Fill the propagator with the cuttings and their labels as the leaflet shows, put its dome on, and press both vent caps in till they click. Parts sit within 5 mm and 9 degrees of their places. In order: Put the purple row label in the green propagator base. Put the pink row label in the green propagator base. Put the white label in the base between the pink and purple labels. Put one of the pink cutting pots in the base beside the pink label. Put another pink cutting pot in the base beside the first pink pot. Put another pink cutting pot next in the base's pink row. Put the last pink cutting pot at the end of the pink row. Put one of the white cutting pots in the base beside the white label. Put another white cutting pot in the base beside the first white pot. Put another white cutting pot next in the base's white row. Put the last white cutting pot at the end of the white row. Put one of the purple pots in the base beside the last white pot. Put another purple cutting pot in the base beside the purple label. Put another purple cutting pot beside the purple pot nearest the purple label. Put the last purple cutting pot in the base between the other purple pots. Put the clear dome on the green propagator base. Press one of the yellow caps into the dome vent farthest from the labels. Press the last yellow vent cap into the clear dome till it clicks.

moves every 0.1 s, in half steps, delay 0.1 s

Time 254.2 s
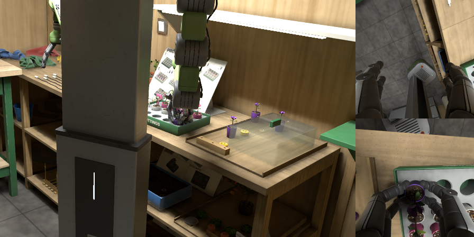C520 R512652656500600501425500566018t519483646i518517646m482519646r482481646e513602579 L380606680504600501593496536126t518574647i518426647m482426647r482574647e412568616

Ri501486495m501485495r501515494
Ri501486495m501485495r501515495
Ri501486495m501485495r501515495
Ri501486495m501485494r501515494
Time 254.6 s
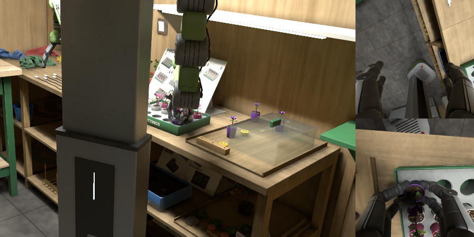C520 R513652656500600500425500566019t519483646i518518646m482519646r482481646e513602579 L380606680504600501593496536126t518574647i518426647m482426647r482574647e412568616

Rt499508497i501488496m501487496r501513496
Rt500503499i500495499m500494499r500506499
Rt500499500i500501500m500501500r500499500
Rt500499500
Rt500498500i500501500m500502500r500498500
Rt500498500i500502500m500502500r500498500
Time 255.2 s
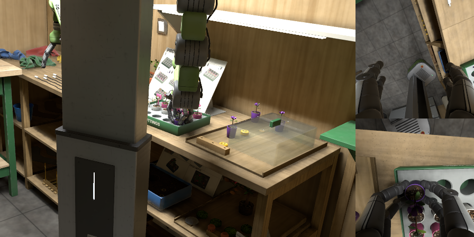C520 R513652656500600500425500566022t519481646i518520646m482521646r482480646e513602579 L380606680504600501593496536126t518574647i518426647m482426647r482574647e412568616

Rt500495500i500505500m500504500r500496500
Rt499494500i500507500m500506500r500493500
Ri500506500
Ri500503500m500502500r500498500
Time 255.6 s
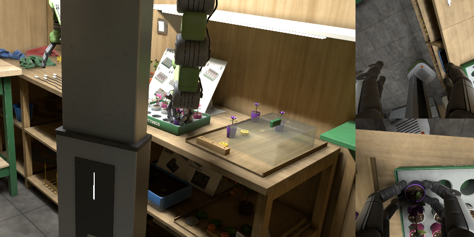C520 R513652656500600500425500566034t519476646i518525647m482526646r482474646e513602579 L380606680504600501593496536126t518574647i518426647m482426647r482574647e412568616

Rt500499500
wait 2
R500494498
R500486500
R500478500
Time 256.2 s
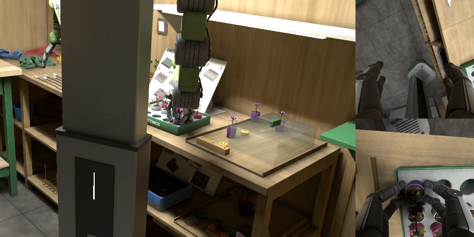C520 R513651656500600500425500566037t518474646i518527647m482527646r482474646e513602579 L380606680504600501593496536126t518574647i518426647m482426647r482574647e412568616

R500472500
R500464498
R500458496
R502456494
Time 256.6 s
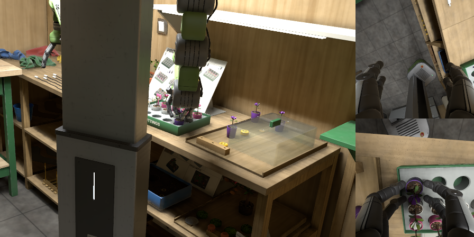C520 R512645656500600501425500566037t518474646i518527647m482527646r482474646e513601580 L380606680504600501593496536126t518574647i518426647m482426647r482574647e412568616

R502456496
R502456498
R504458498t500499500r500499500
R516468494498498500500
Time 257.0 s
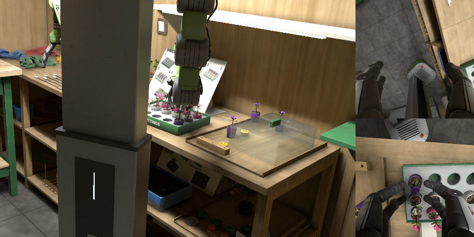C520 R513636656500600501425500566037t518474646i518527647m482527646r482474646e513599581 L380606680504600501593496536126t518574647i518426647m482426647r482574647e412568616

R530480492498492500500t500499500i500501500m500501500
R540490490500482500500
R544496488500472500500t500499500
R544498486500466500500
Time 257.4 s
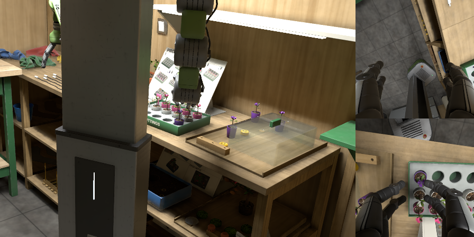C520 R519632655500600500419500559039t518473646i518527647m482528646r482473646e514597582 L380606680504600501593496536126t518574647i518426647m482426647r482574647e412568616

R542500486500464500500r500499500
R542500486500464498500
R544498488500466498500t500499500i500501500m500501500
R542498488500466500500
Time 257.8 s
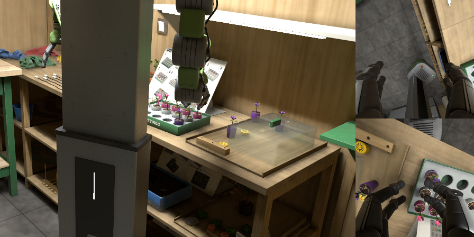C520 R527632653500600500407500537040t518472646i518528647m482528646r482472646e515596580 L380606680504600501593496536126t518574647i518426647m482426647r482574647e412568616

R542498488500466500500r500499500
R544498488500466498500
R544498488500466498500
R544498486500466498500
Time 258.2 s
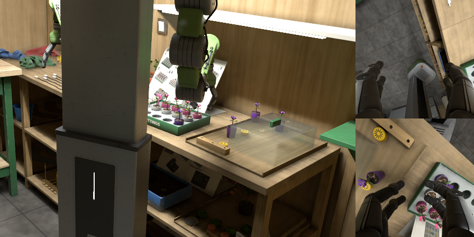C520 R536632651500600500401500513041t518471646i518528647m482528646r482471646e517595579 L380606680504600501593496536126t518574647i518426647m482426647r482574647e412568616

R542500486500466500500
R540500486500466500500
R540500486500466500500
R540498486500466498500
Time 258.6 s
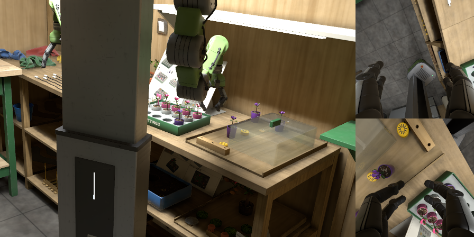C520 R544632648500600500401500488041t518471646i518528647m482528646r482471646e518593579 L381606680504600501593496536126t518574647i518426647m482426647r482574647e412568616

R540498486500466498500
R540500486500466498500
R542500486500466500500
R542500488500466500500
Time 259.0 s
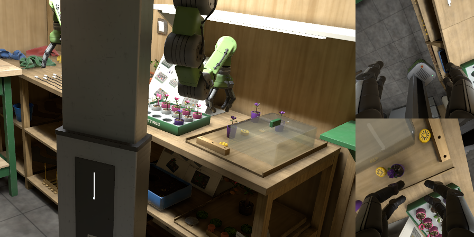C520 R552632646500600500407500464041t518471646i518528647m482529646r482471646e519592579 L381606680504600501593496536126t518574647i518426647m482426647r482574647e412568616

R544500488500466500500
R544500488500466498500
R542500488502468498500
R536502490502472498500
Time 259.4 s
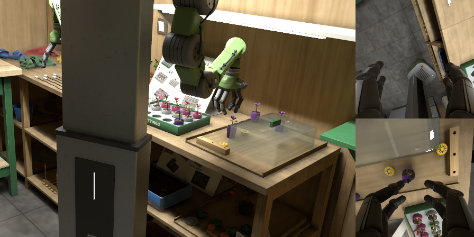C520 R561632644500600500418500443041t518471646i518528647m482529646r482471646e522591580 L381606680504600501593496536126t518574647i518426647m482426647r482574647e412568616

R528506490500480500500
R520508492500490500500
R512508496
hold
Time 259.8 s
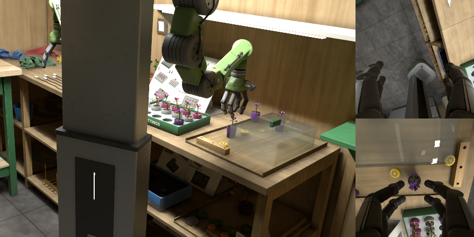C520 R566634642499600500426500433041t518471646i518528647m482529646r482471646e524590581 L381605680504600501593496536126t518574647i518426647m482426647r482574647e412568616

hold
hold
R502504496
R504510496
R504518496
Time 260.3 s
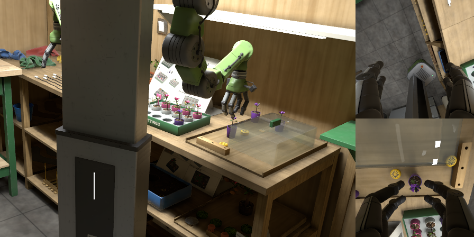C520 R567635642500600500425500433041t518471646i518528647m482529646r482471646e524591581 L381606680504600501593496536126t518574647i518426647m482426647r482574647e412568616

R504524496
R502532498
R500536498
R498538498
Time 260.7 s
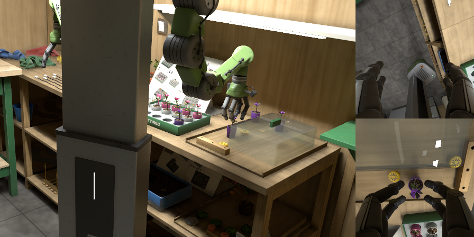C520 R567640642500600500425500433041t518471646i518528647m482529646r482471646e524592580 L381606680504600501593496536126t518574647i518426647m482426647r482574647e412568616

R498538498
R498534498
R498528496500500498500
R500518498
